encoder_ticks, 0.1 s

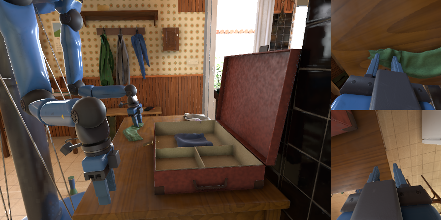R joints 41 3 96 3 -95 -37, 382 -461 59, 9 -1 -100, -5 -100 0, 40. L joints -5 -10 102 -13 -86 -24, 400 238 25, 13 22 -97, -47 -84 -26, 36. Torso joints 706. Base. Camera 518 -887 388, 5 97 -24, 100 -6 -2
2514,2077,3145,2085,970,1622,40,1987,1935,3208,1895,1072,1778,36,706,0,0,2048

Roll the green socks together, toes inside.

2514,2077,3145,2085,970,1622,40,1992,1937,3203,1896,1076,1775,36,706,0,0,2048
